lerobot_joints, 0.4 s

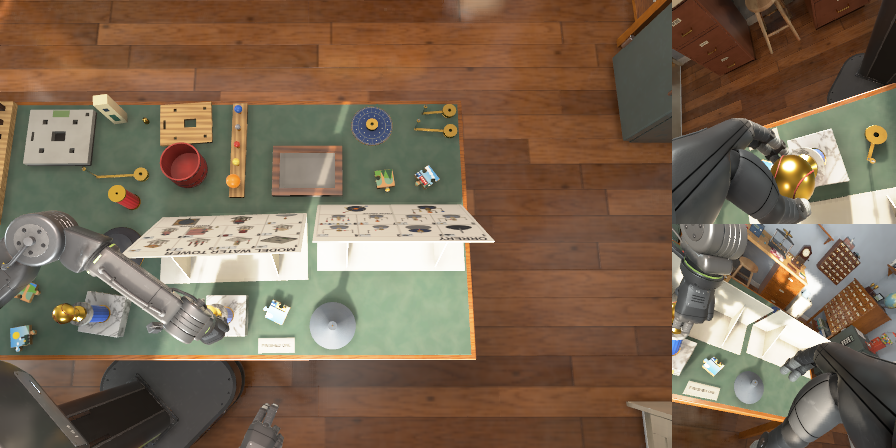R joints 107 93 -81 129 95 -75 17, 401 -326 1197, 0 0 -100, 93 36 0, 72, tips 13 -4 105, 20 81 106, 6 82 105, -8 34 55, -18 33 50. L joints 99 3 -106 87 102 -71 -29, 438 -66 1023, 19 50 -85, 29 79 53, 42, tips 13 -11 104, 20 -66 105, 5 -65 105, -9 -35 47, -18 -35 43. Torso joints 797. Base. Camera 651 -281 2115, 14 14 -98, 70 -71 0
{"right_j1.pos": 107.3, "right_j2.pos": 92.7, "right_j3.pos": -81.4, "right_j4.pos": 128.7, "right_j5.pos": 95.0, "right_j6.pos": -74.8, "right_j7.pos": 17.4, "right_grip.pos": 90, "right_thumb_x.pos": 12.5, "right_thumb_y.pos": -3.5, "right_thumb_z.pos": 104.7, "right_index_x.pos": 20.4, "right_index_y.pos": 81.2, "right_index_z.pos": 105.6, "right_middle_x.pos": 5.6, "right_middle_y.pos": 81.7, "right_middle_z.pos": 105.1, "right_ring_x.pos": -8.1, "right_ring_y.pos": 34.3, "right_ring_z.pos": 55.1, "right_little_x.pos": -17.7, "right_little_y.pos": 32.7, "right_little_z.pos": 49.7, "left_j1.pos": 99.0, "left_j2.pos": 2.6, "left_j3.pos": -106.1, "left_j4.pos": 87.5, "left_j5.pos": 102.2, "left_j6.pos": -70.5, "left_j7.pos": -28.8, "left_grip.pos": 52, "left_thumb_x.pos": 13.2, "left_thumb_y.pos": -10.8, "left_thumb_z.pos": 104.4, "left_index_x.pos": 19.8, "left_index_y.pos": -65.8, "left_index_z.pos": 105.0, "left_middle_x.pos": 4.9, "left_middle_y.pos": -65.5, "left_middle_z.pos": 105.3, "left_ring_x.pos": -8.5, "left_ring_y.pos": -34.8, "left_ring_z.pos": 47.4, "left_little_x.pos": -18.2, "left_little_y.pos": -34.9, "left_little_z.pos": 43.1, "t1.pos": 796.6, "forward.pos": 0.0, "left.pos": 0.0, "turn_left.pos": 0.0}

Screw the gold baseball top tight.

{"right_j1.pos": 107.4, "right_j2.pos": 92.7, "right_j3.pos": -81.4, "right_j4.pos": 128.8, "right_j5.pos": 95.0, "right_j6.pos": -74.9, "right_j7.pos": 17.4, "right_grip.pos": 90, "right_thumb_x.pos": 12.4, "right_thumb_y.pos": -3.5, "right_thumb_z.pos": 104.7, "right_index_x.pos": 20.4, "right_index_y.pos": 81.2, "right_index_z.pos": 105.6, "right_middle_x.pos": 5.6, "right_middle_y.pos": 81.0, "right_middle_z.pos": 105.1, "right_ring_x.pos": -8.1, "right_ring_y.pos": 34.3, "right_ring_z.pos": 55.1, "right_little_x.pos": -17.5, "right_little_y.pos": 32.7, "right_little_z.pos": 49.8, "left_j1.pos": 101.2, "left_j2.pos": 3.1, "left_j3.pos": -108.0, "left_j4.pos": 92.5, "left_j5.pos": 106.0, "left_j6.pos": -72.5, "left_j7.pos": -88.3, "left_grip.pos": 34, "left_thumb_x.pos": 14.5, "left_thumb_y.pos": -27.3, "left_thumb_z.pos": 102.2, "left_index_x.pos": 19.7, "left_index_y.pos": -58.2, "left_index_z.pos": 104.0, "left_middle_x.pos": 5.1, "left_middle_y.pos": -58.5, "left_middle_z.pos": 104.0, "left_ring_x.pos": -8.6, "left_ring_y.pos": -35.1, "left_ring_z.pos": 47.0, "left_little_x.pos": -18.0, "left_little_y.pos": -35.2, "left_little_z.pos": 43.2, "t1.pos": 796.6, "forward.pos": 0.0, "left.pos": 0.0, "turn_left.pos": 0.0}
